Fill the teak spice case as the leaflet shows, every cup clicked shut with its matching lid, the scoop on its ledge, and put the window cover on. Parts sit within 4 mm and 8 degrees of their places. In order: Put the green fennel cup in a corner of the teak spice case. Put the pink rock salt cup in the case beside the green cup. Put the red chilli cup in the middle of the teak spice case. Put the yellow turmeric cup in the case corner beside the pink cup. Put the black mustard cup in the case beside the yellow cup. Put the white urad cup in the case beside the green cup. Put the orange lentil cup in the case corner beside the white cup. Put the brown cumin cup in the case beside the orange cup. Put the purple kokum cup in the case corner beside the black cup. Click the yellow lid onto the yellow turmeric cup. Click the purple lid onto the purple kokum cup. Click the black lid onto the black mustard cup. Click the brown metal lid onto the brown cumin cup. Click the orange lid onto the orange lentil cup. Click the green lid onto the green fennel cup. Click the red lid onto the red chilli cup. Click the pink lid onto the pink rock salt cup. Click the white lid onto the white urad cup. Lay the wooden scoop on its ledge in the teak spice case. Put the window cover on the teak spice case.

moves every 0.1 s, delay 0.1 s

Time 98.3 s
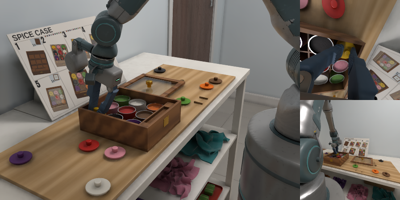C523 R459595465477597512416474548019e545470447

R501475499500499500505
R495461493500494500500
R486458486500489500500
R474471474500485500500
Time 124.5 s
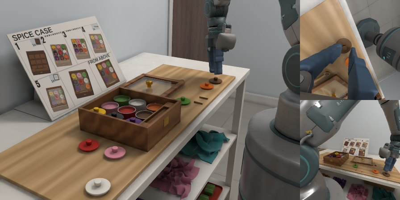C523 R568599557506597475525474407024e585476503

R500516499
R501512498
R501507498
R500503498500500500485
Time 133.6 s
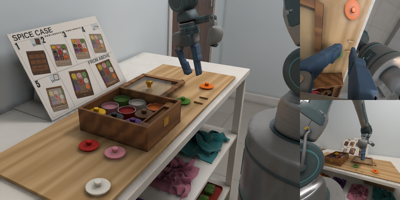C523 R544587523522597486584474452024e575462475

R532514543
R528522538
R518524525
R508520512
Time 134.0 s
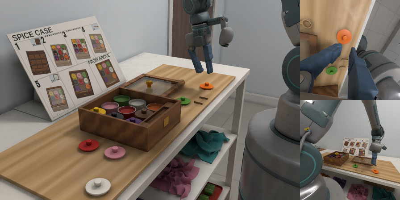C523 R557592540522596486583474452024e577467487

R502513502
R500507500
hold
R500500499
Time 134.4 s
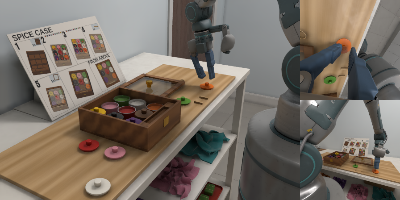C523 R559599544522597486583474452024e576470492

hold
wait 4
R499499498
hold
hold
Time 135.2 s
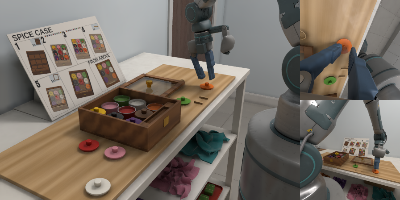C523 R558599544522597487584474452024e576470492

hold
R500505497
R499512497
R499517497
R500516499
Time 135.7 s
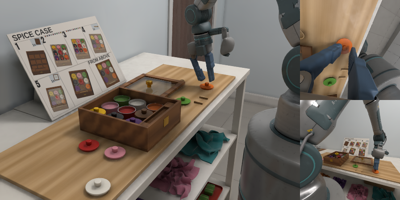C523 R558601543523597487583474452024e575471493

R500512499
R500506499
R501504498500500500486
hold
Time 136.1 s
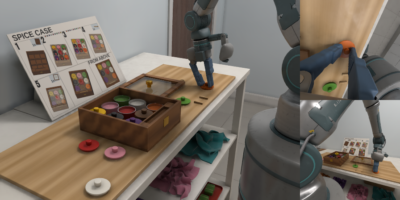C523 R558606543522597487584474452022e574473495

R501503498500500499500
hold
hold
R501501498500500500494
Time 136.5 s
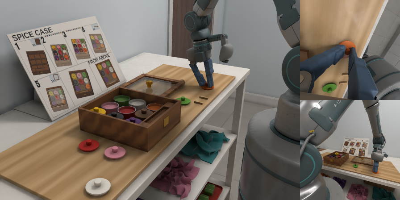C523 R558607543523597487584474452014e574473495

R501498498
R500488497
R497476495
R489465485
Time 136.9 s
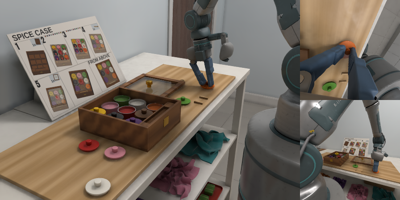C523 R558604543523597487584474452014e574473494

R481463475
R474469465
R471478459
R468485457
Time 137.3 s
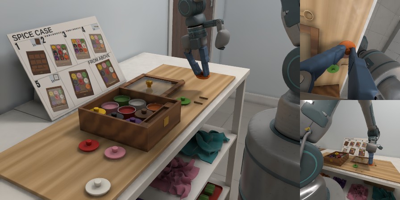C523 R550591532523597488584474452014e575466483

R467488456
R466489456
R467489455
R467489455
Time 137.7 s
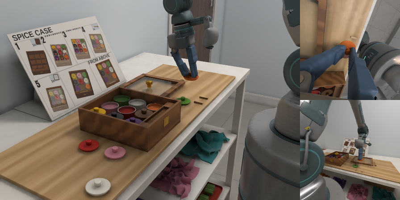C523 R536586514523597488584474452014e573462472

R467490456
R468490456
R468490456
R468489456
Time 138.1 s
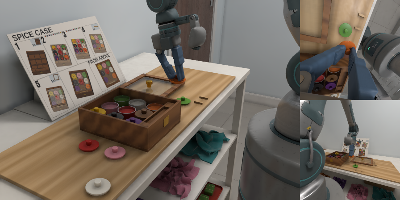C523 R525583498523596488583474452014e570460463

R468491456
R469499457
R471509462
R481515475
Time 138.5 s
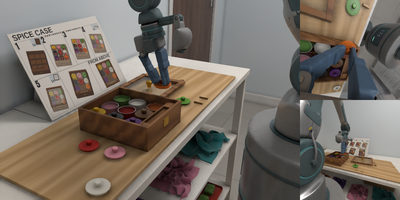C523 R510581478523596488583474452014e566460457

R492516488
R499512496
R500507499
hold
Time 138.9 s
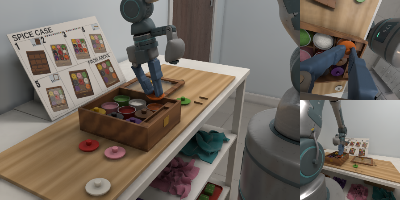C523 R506586473523596487583474452014e560463456

hold
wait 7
R502499501
hold
hold
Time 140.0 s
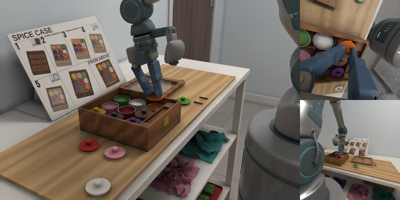C523 R506587473523597487583474452014e559463456

R502498500
hold
R501499500
R499503498
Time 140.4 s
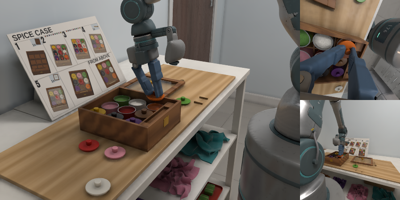C523 R507587473523597487583474452014e560463456

R498507496
R499511496
R501513498
R503512500
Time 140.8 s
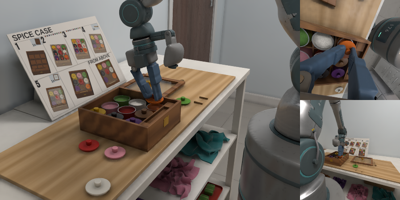C523 R506589472523596487583474452014e557464456

R504510501
R503510500
R502511500
R501508500
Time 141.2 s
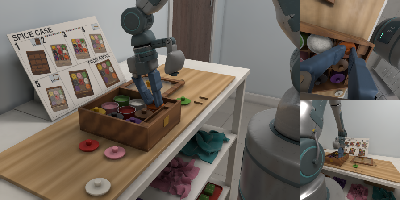C523 R506595472523597487583474452014e555466457

R501505500
R501493500
R501481500
R502480499
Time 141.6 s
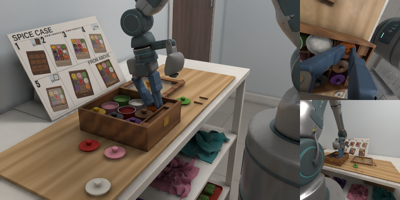C523 R506595473523596487583474452014e555466458

hold
hold
R501498500500500500500
hold
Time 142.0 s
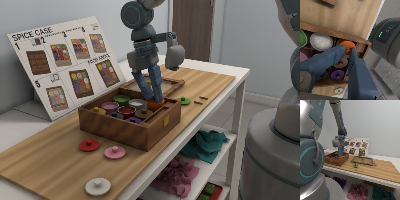C523 R506590472523597487584474452014e558464456

hold
hold
R501509500
R502517500500500500514
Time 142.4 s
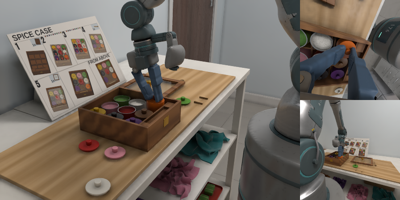C523 R506590472523597487584474452014e558464456

R502515500500500500505
hold
hold
hold
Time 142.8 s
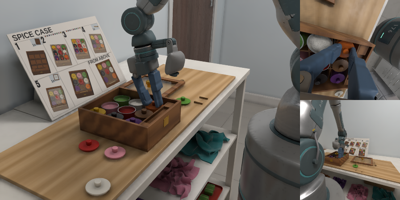C523 R507595472522597488584475452019e555465457

hold
R501497500
R501486500500498500500
R503473503500496500505
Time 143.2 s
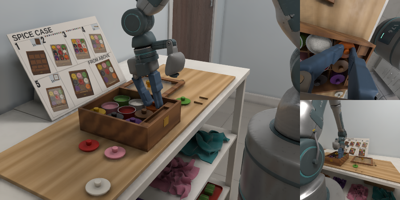C523 R507595472522597488584474452019e555466457

R513466516500490500500
R524470530500484500500
R532485542500481500500
R535499546500480500500
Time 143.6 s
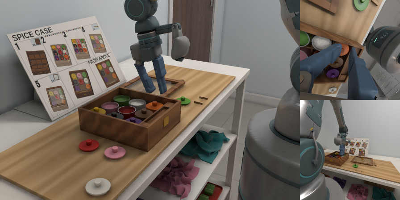C523 R511584479524597491589475463024e564461456

R535508549500480500500
R535512548500480500500
R533520545501480499500
R529527540501481499500
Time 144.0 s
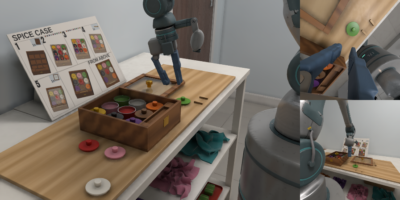C523 R523585496525597496596475486024e569460462

R519527526501485500500
R509522513501489500500
R503514503
R501508501
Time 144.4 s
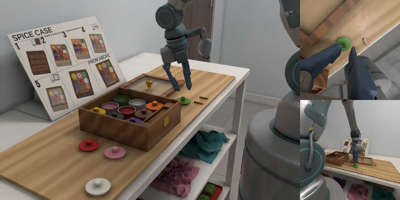C523 R532595510525597501596475509024e566463469

R501502500
hold
hold
hold
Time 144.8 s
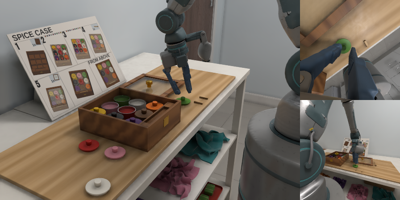C523 R533599510525597503596474512024e565464470

hold
hold
hold
R500499499
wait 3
R501507498
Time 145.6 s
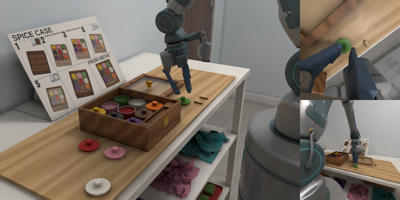C523 R532599510525597503596474512024e565464470

R500515497
R500519497
R501517498
R501512499
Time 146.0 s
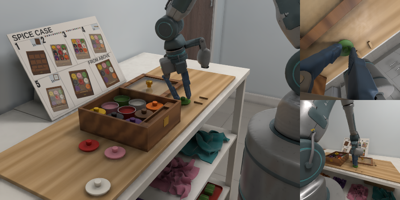C523 R532604509526597503596474512024e562466472

R501507499
R502505499500499500486
hold
hold
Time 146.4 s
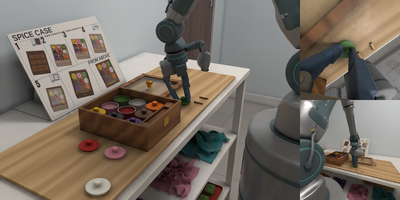C523 R532606509524597503596476513022e561467473

hold
hold
hold
R503503499500500500494
R503502499
